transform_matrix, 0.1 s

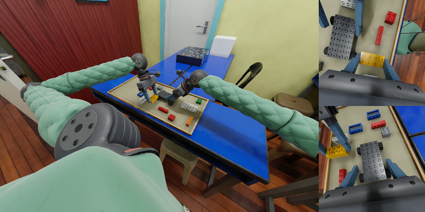R 481 480 806, -25 62 -74, 93 36 0, 80. L 363 513 817, 13 -33 -93, -93 -36 0, 63. Camera 104 75 1218, 42 60 -68, 82 -58 0
right matrix: -0.269 0.931 -0.246 0.481 0.693 0.365 0.622 0.480 0.669 -0.003 -0.743 0.806; gripper: 0.080
left matrix: 0.340 -0.931 0.129 0.363 -0.869 -0.364 -0.335 0.513 0.359 0.002 -0.933 0.817; gripper: 0.063

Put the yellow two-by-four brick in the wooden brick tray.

right matrix: -0.271 0.931 -0.244 0.486 0.695 0.365 0.620 0.469 0.666 -0.002 -0.746 0.819
left matrix: 0.343 -0.931 0.123 0.355 -0.873 -0.364 -0.324 0.512 0.346 0.004 -0.938 0.804; gripper: 0.053
